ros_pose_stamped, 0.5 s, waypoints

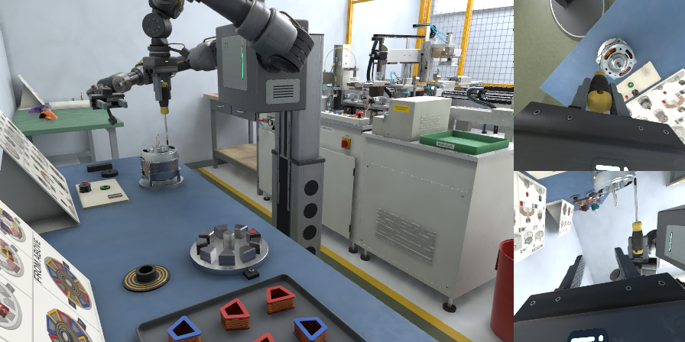R 505 -152 240, -17 98 -6, -98 -17 0, 55. L 366 -29 273, 0 -1 -100, 77 64 0, 32. Base. Camera 595 1175 390, -40 -87 -30, -91 42 -1
right_pose: {position: {x: 0.5054, y: -0.1521, z: 0.2398}, orientation: {x: -0.558, y: 0.469, z: 0.524, w: 0.440}}
right_gripper: {position: 0.0553}
left_pose: {position: {x: 0.3664, y: -0.0289, z: 0.2730}, orientation: {x: 0.424, y: 0.906, z: -0.002, w: 0.002}}
left_gripper: {position: 0.0325}
base: {forward: 0.0000, left: 0.0000, turn_left: 0.000}

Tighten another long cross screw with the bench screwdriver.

right_pose: {position: {x: 0.5056, y: -0.1520, z: 0.2394}, orientation: {x: -0.558, y: 0.469, z: 0.524, w: 0.440}}
left_pose: {position: {x: 0.3632, y: -0.0299, z: 0.2460}, orientation: {x: 0.504, y: 0.864, z: 0.002, w: -0.001}}
left_gripper: {position: 0.0002}
base: {forward: 0.0001, left: 0.0000, turn_left: 0.000}
